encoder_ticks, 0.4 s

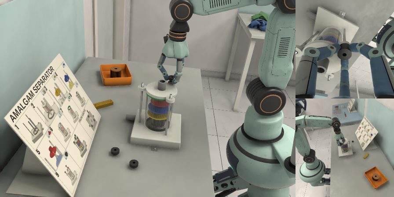R joints 1 -13 109 0 73 -168, 331 -3 208, 0 0 -100, -97 22 0, 23, tips 0 -19 146, 16 9 146, -18 10 146. Torso joints 155. Base. Camera 487 968 685, -6 -86 -51, -100 3 7
2056,1903,3287,2051,2875,139,23,0,-19,146,16,9,146,-18,10,146,155,0,0,2048

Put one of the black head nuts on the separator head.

2053,1903,3289,2050,2872,420,8,0,-4,140,-3,-1,136,3,-2,134,155,0,0,2048
